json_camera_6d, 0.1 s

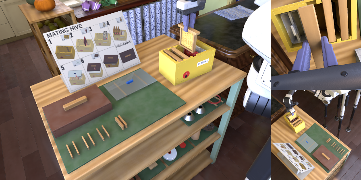R 237 -277 852, 10 76 64, -89 35 -29, 21. Base. Camera 594, -9 -76 -64
{"arm": {"position": [0.237, -0.277, 0.852], "rotation": [0.445, 0.543, -0.712, -0.890, 0.354, -0.287], "gripper": 0.021}, "base": [0.000, 0.000, 0.000]}

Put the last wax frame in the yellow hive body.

{"arm": {"position": [0.237, -0.277, 0.853], "rotation": [0.444, 0.543, -0.713, -0.891, 0.353, -0.286], "gripper": 0.000}, "base": [0.000, 0.000, 0.000]}
